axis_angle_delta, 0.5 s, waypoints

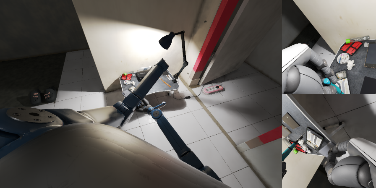R 654 373 364, 31 87 38, 13 35 -93, 0, tips 46 111 135, 41 156 173, 7 57 91, -14 54 83, -31 53 78. L 804 380 400, 3 10 -99, 8 -99 -10, 2, tips 21 -57 176, 34 -79 178, 8 -80 177, -14 -61 79, -32 -60 72. Camera 124 38 1114, 57 31 -76, 47 -88 0

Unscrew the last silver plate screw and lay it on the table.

right position: 0.0 0.0 0.0; thumb: 0.0 0.1 0.0; index: 0.0 0.0 0.0; middle: 0.0 0.0 0.0; ring: 0.0 0.0 0.0; little: 0.0 0.0 0.0
left position: 0.8 1.1 -0.1; rotation: 0.01 -0.01 -1.00 40.8; gripper: 0.0; thumb: 0.2 -1.2 -0.4; index: -0.2 0.9 -0.3; middle: 0.1 0.5 -0.2; ring: 0.0 0.0 0.0; little: 0.1 0.0 0.0
